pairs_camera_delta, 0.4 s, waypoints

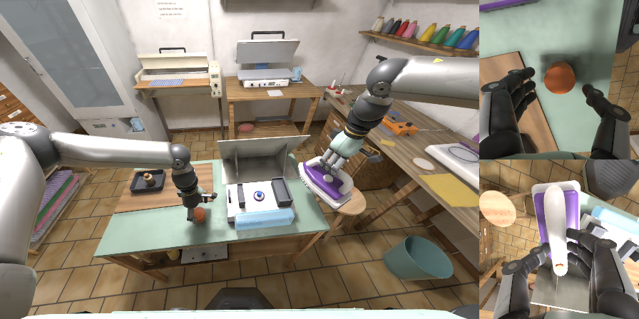R 335 27 571, 0 70 71, -86 37 -36, 22, tips 0 -21 145, 23 18 146, 0 18 146, -23 18 146. L -180 215 685, 0 70 71, -12 71 -69, 76, tips 0 47 145, 23 -46 147, 0 -46 147, -23 -46 147. Base. Camera 705, 0 -70 -71

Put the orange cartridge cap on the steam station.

R: position x=-1 y=-2 z=-3 rotation rx=+0.1 ry=+0.0 rz=+0.0 grip=-15 thumb thumb_x=+0 thumb_y=+31 thumb_z=-15 index index_x=+0 index_y=-18 index_z=-7 middle middle_x=+0 middle_y=-16 middle_z=-6 ring ring_x=+0 ring_y=-17 ring_z=-6 | L: position x=+0 y=+14 z=+14 grip=-4 thumb thumb_x=+0 thumb_y=-3 thumb_z=+0 index index_x=+0 index_y=+2 index_z=+0 middle middle_x=+0 middle_y=+3 middle_z=+0 ring ring_x=+0 ring_y=+3 ring_z=+0 | base forward=+0 left=+0 turn_left=+0.0
